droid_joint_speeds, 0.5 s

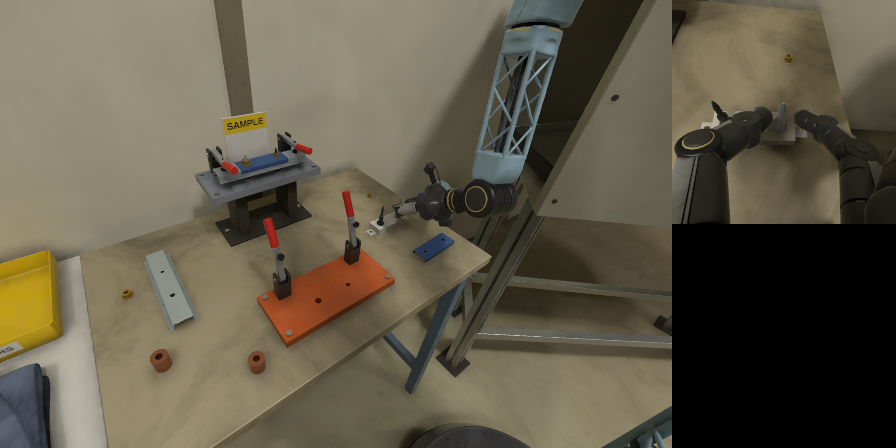R joints 42 74 6 122 -12 -70 75, 603 -319 76, 76 -31 -57, -34 -94 6, 23, tips 0 -24 176, 30 125 157, 0 22 178, -30 125 157. Torso joints 809. Base. Camera 334 421 583, 45 -65 -62, -80 -60 5

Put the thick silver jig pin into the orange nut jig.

[-0.03, 0.02, -0.01, -0.06, 0.01, 0.03, 0.02, 0.92, 0.000, -0.001, 0.000, 0.000, 0.001, -0.001, 0.000, -0.001, 0.001, 0.000, 0.002, -0.001, 0.004, 0.000, 0.000, 0.000]
